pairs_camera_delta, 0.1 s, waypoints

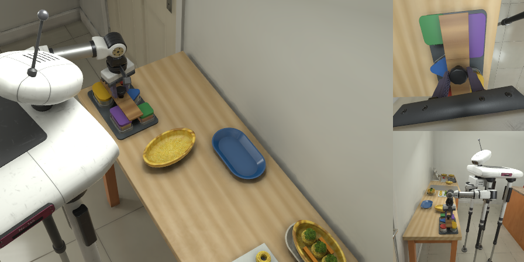R -275 -144 1772, -4 61 79, -75 51 -43, 39. Base. Camera 1418, 5 -61 -79

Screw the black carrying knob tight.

position x=+0 y=+1 z=+1 rotation rx=-1.3 ry=+14.5 rz=+19.0 grip=-3 | base forward=+0 left=+0 turn_left=+0.0
